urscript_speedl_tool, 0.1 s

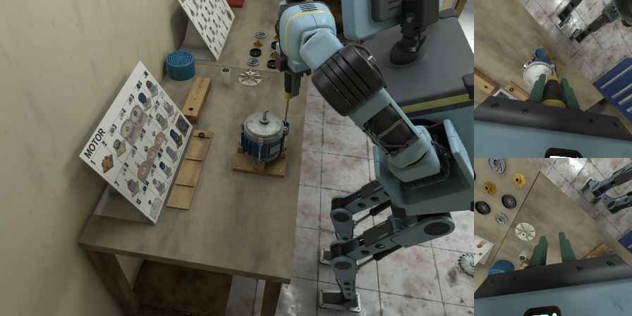R 198 695 1213, 0 100 0, 64 0 -77, 24. L 157 633 843, 8 100 3, 38 0 -93, 29. Base. Camera 927, 0 74 67, 100 -1 0

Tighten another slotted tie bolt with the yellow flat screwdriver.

speedl(in_tool([0.000, 0.000, 0.000, 0.00, 0.00, 0.00]), a=5) # right
rq_move(200) # right
speedl(in_tool([-0.001, -0.010, 0.008, 0.15, 0.00, -1.83]), a=5) # left
rq_move(255) # left
set_base([0.000, 0.000, 0.00])
